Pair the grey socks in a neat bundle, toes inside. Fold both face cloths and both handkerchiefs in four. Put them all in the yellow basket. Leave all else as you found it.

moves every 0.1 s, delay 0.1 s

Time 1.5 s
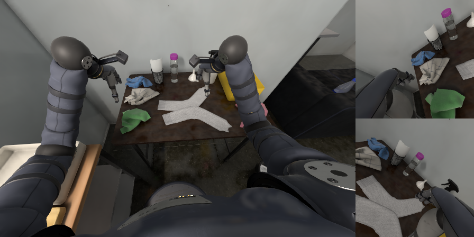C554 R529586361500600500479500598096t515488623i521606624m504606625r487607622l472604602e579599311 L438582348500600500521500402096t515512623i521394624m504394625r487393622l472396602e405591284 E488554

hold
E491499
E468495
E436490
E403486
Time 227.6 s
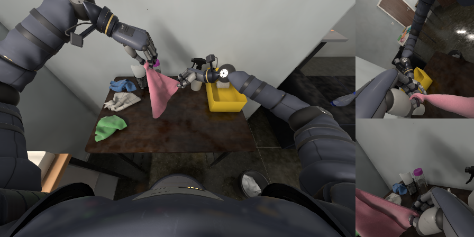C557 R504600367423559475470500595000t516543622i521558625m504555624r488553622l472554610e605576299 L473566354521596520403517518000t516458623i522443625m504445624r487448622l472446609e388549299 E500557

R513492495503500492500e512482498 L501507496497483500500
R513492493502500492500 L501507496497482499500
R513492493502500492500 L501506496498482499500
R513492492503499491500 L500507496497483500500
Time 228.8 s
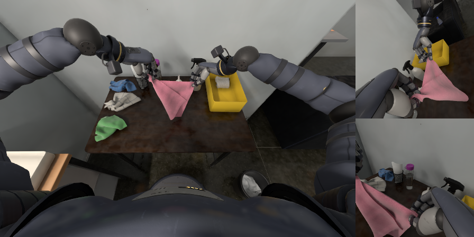C557 R520591357453587485470500595000t516543622i522558625m504555624r488553622l472554610e617559295 L474576348508598518422517440000t514458622i522443625m504444624r487448622l472446609e380546290 E500557

R507493488505501491500 L501508496498483499500
R507493488506502491500 L501508496499482498500
R507494487507502490500 L501509495498482498500
R506494486508502490500 L501509495498482498500
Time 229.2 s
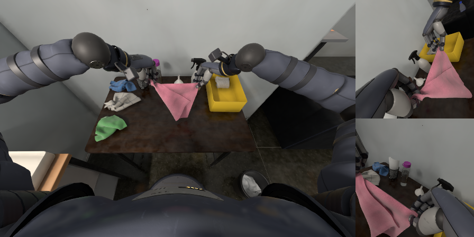C557 R524588351466594495472495596000t516543622i522558625m504555624r488553622l472554610e619555293 L474580346506598517442517421000t514458622i522444625m504444624r487448622l472446609e381547292 E500557

R505495486508503490500 L501509496499482498500
R505495486508503490500 L502508496499483498500e507501509
R504495487508503491500 L502507496499485498500e508500510
R503496489507503493500 L501506497500487499500e508500509
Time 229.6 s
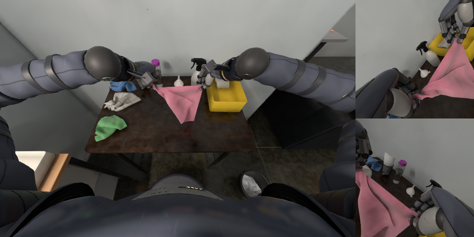C557 R527586346480598509475486596000t516543622i522558625m504555624r488553622l472554610e619552293 L475583345506598517465518408000t514458622i522444625m504444624r487448622l472446609e384548296 E500557

R502497491505502494500e499493502 L501505497499490500500
R501498495 L500503498499494500500
R501499498501500499500
hold
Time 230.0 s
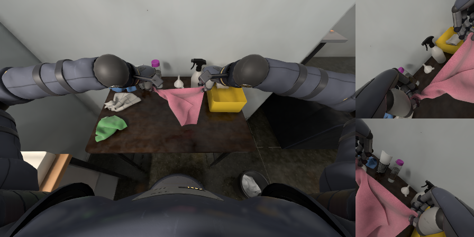C557 R527586344485598514476483596000t516543622i522558625m504555624r488553622l472554610e619551294 L475586344505599517474517405000t514458622i522444625m504444624r487448622l472446609e386548298 E500557

L500499500500500500500
R500500500
hold
hold
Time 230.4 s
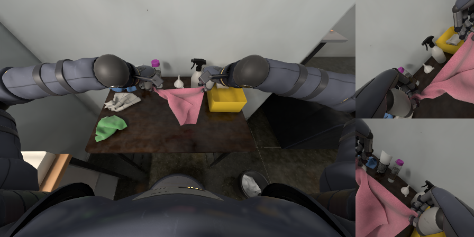C557 R527586344485598514476482596000t516543622i522558625m504555624r488553622l472554610e619552293 L475586344505598517474517405000t514458622i522444625m504444624r487448622l472446609e387548298 E500557

hold
hold
hold
hold
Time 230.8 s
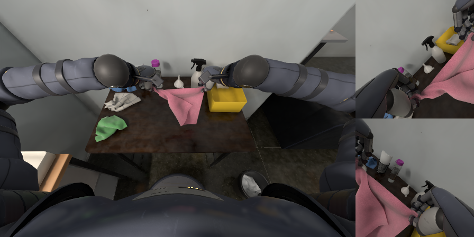C557 R527586344485598514476483596000t516543622i522558625m504555624r488553622l472554610e619552293 L475586344505599517474517405000t514458622i522444625m504444624r487448622l472446609e387548298 E500557

hold
hold
hold
hold
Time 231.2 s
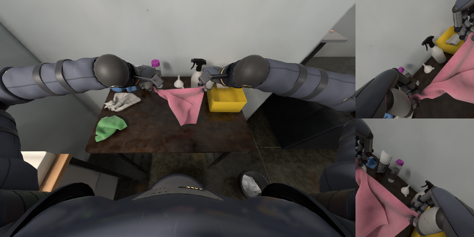C557 R527586344485598514476483596000t516543622i522558625m504555624r488553622l472554610e619552293 L475586344505599517474517405000t514458622i522444625m504444624r487448622l472446609e387548298 E500557

hold
hold
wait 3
R500498501499497498500 L499501501498500498500
R499495502498494496500 L499501503496501496500
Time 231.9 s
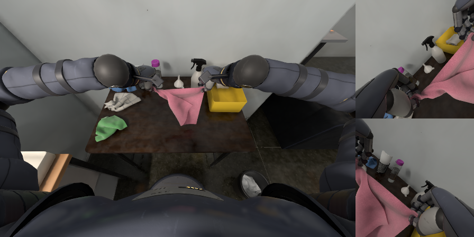C557 R527586344485598514476483596000t516543622i522558625m504555624r488553622l472554610e619552293 L475586344505599517474517405000t514458622i522444625m504444624r487448622l472446609e387548298 E500557

R497493503498490494500 L499501504495502493500
R496492503498487492500 L499502505493502491500
R496491504498486491500 L499503506492502490500
R496491504499485491500 L500503507492502490500
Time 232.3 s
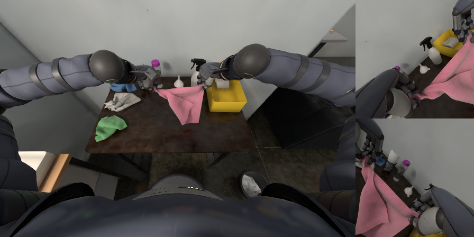C557 R527583345493599510462488592000t516543622i522558625m504555624r488553622l472554610e617548295 L475586345514599508473512404000t514458622i522444625m504444624r487448622l472446609e384550295 E500557

R496491504500485491500r500499500 L501503507492502489500
R496491504500485491500 L502503507493502488500
R496490504500485491500 L501504507493502488500
R495490504501485491500 L501504507493501488500
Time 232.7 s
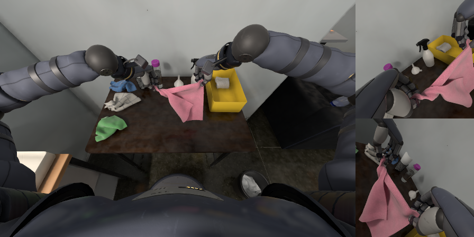C557 R525579347506599508438497579000t516543622i521558625m504554624r488552622l472554610e613543300 L477588348533594494471504404000t514458622i522444625m504444624r487448622l472446609e381553291 E500557

R495490504502486492500 L502505507494501488500
R496491504502486492500 L503505507495501488500
R496491504502486492500 L503504507495501488500
R495491503503485492500e491488505 L503505507495501488500
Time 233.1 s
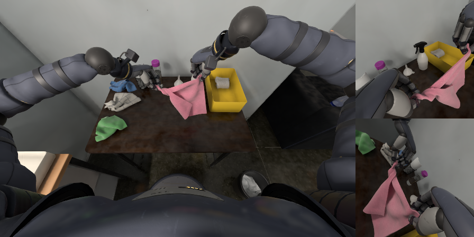C557 R524575349516598513424504565000t516543622i521558625m504554624r488552622l472554610e610541302 L478590351547587486470501405000t514458622i522444625m504444624r487448622l472446609e380556290 E500557

R495491503504485492500e493491504 L503506507495501487500
R495490504504486493500e491492505 L504506507496501487500
R496490504504486493500 L504506507496500487500
R496491503505486493500 L505507507496499487500
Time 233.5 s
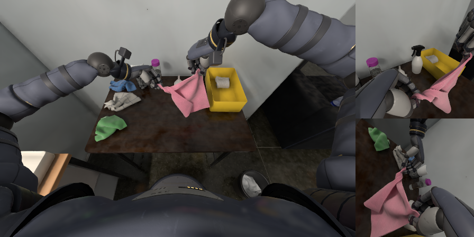C557 R522570351524595522412511547000t516543622i521558625m504554624r488552622l472554610e606536304 L480591354563575479468500405000t514458622i522444625m504444624r487448622l472446609e380561289 E500557

R496491504506486494500 L507507507496499487500
R496491504507486495500 L508508507496499487500
R495491504507485495500 L508508508496498487500
R495490503508485495500 L508508508496497487500
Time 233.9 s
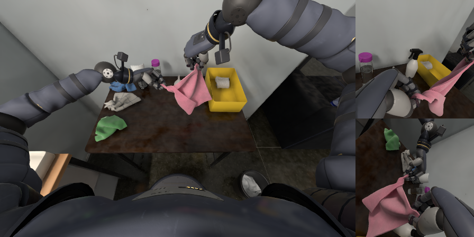C557 R520566353526589538405517525000t517543622i521558625m504554624r488552622l472554610e603534306 L484594357578558475470500405000t514458622i522444625m504444624r487448622l472446609e383571289 E500557

R496490504508486496500 L509509507496497486500
R496491504509486496500 L510510507496497486500
R496492504509486496500 L510509507497497487500
R497492503508487497500 L509508506497497489500
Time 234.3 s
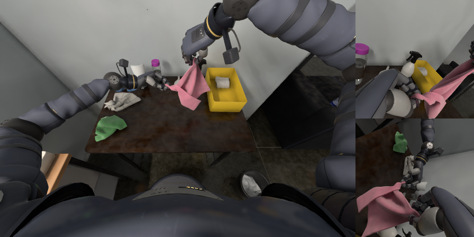C557 R517561356521581555403522506000t517543622i521558625m504554624r488552622l472554610e603534306 L489597361589539476474500403000t514458622i522443625m504444624r487448622l472446609e388582288 E500557

R497494503506490498500 L507507505498498491500
R498496502504493498500 L506505504499498493500
R499497501502496499500 L503503502499499496500e503506499
hold
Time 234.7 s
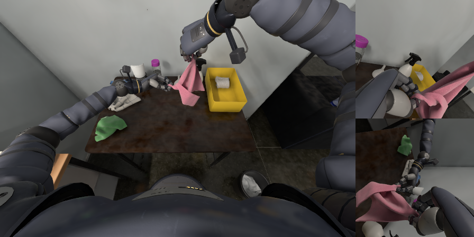C557 R516559357516575564403525494000t517543622i521558625m504554624r488552622l472554610e604534305 L492600363594526478477500403000t514458622i522443625m504444624r487448622l472446609e391588287 E500557

hold
L501499499
hold
hold
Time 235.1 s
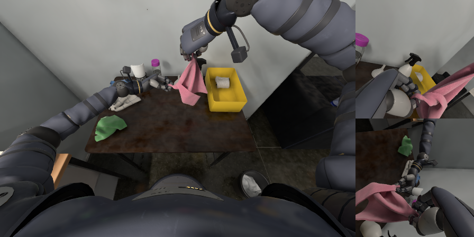C557 R516558357515575564403525494000t517543622i521558625m504554624r488552622l472554610e604534305 L492599363594526478477500403000t514458622i522443625m504444624r487448622l472446609e391588288 E500557

L499500500500499500500
L499500499500498499500t502494498i499506498m501500500r500498500l500498500
L497501499500498498500t502501500i499502499m500498500r500495500l500495500
L490501502t501515502i499489500m500488501r500489500l499486501
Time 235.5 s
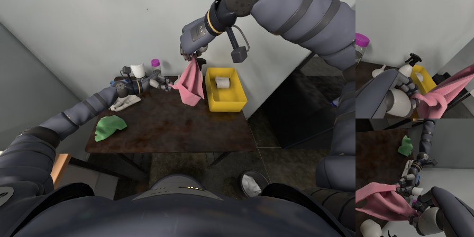C557 R516558357515575564403525494000t517543622i521558625m504554624r488552622l472554610e604534305 L492599363595525479479500402000t514458622i522443625m504444624r487447622l472446609e391588286 E500557

L483503503t501523502i500483500m500485500r500479500l500481500
L479504504t500522501i500482500m500485500l500485500
L478505504t500512500i500491500m500491500r500489500l501490499
L482504503t500504500
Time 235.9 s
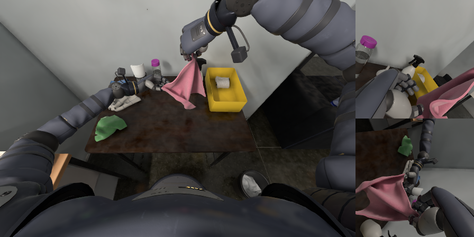C557 R516558357515575564403525494000t517543622i521558625m504554624r488552622l472554610e604534305 L485601364595524480479500402033t515477624i521428625m504429625r487429622l472428610e389590284 E500557

L488503502r500499500l501497500
L494501501t500499500
hold
hold
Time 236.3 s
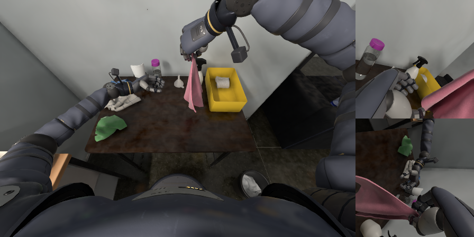C557 R516558357515575564403525494000t517543622i521558625m504554624r488552622l472554610e604534305 L479602365595524480479500402041t515481624i521426625m504425625r487425622l473423609e389590282 E500557

hold
hold
hold
hold
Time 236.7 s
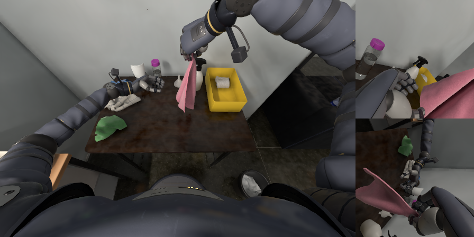C557 R516558357515575564403525494000t517543622i521558625m504554624r488552622l472554610e604534305 L479602365595524480479500402040t515481624i521426625m504425625r487425622l473423609e389590282 E500557

hold
hold
hold
hold
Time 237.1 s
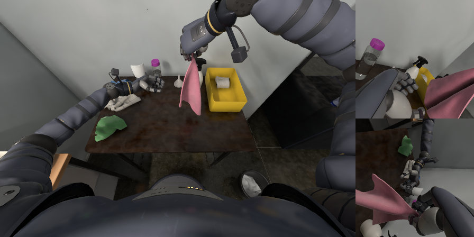C557 R516558357515575564403525494000t517543622i521558625m504554624r488552622l472554610e604534305 L479602365595524480479500402040t515481624i521426625m504425625r487425622l473423609e389590282 E500557

hold
hold
hold
hold
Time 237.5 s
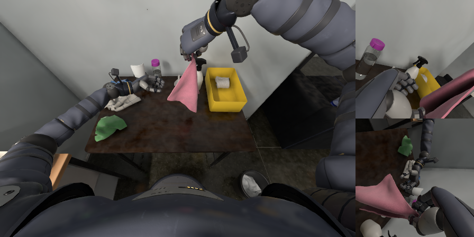C557 R516558357515575564403525494000t517543622i521558625m504554624r488552622l472554610e604534305 L479602365595524480479500402040t515481624i521426625m504425625r487425622l473423609e389590282 E500557

hold
hold
hold
hold
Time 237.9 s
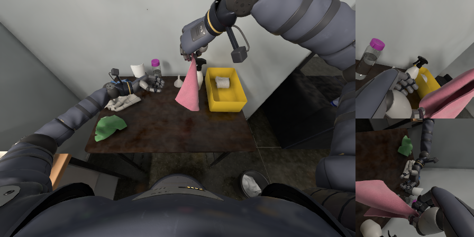C557 R516558357515575564403525494000t517543622i521558625m504554624r488552622l472554610e604534305 L479602365595524480479500402040t515481624i521426625m504425625r487425622l473423609e389590282 E500557

hold
hold
hold
hold
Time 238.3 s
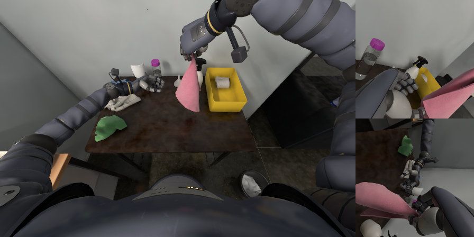C557 R516558357515575564403525494000t517543622i521558625m504554624r488552622l472554610e604534305 L479602365595524480479500402040t515481624i521426625m504425625r487425622l473423609e389590282 E500557

hold
hold
hold
hold
